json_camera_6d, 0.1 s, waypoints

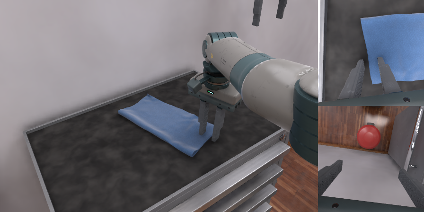R 419 -335 1009, 5 83 56, -83 34 -43, 128. L 142 77 749, 1 80 60, -77 -37 51, 31. Camera 1468, -5 -83 -56
{"right": {"position": [0.419, -0.335, 1.009], "rotation": [0.548, 0.447, -0.707, -0.835, 0.344, -0.430], "gripper": 0.128}, "left": {"position": [0.142, 0.077, 0.749], "rotation": [-0.634, 0.464, -0.618, -0.773, -0.373, 0.513], "gripper": 0.031}}

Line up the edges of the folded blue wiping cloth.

{"right": {"position": [0.419, -0.335, 1.008], "rotation": [0.548, 0.448, -0.706, -0.835, 0.342, -0.431], "gripper": 0.128}, "left": {"position": [0.142, 0.082, 0.752], "rotation": [-0.640, 0.459, -0.617, -0.769, -0.376, 0.517], "gripper": 0.031}}
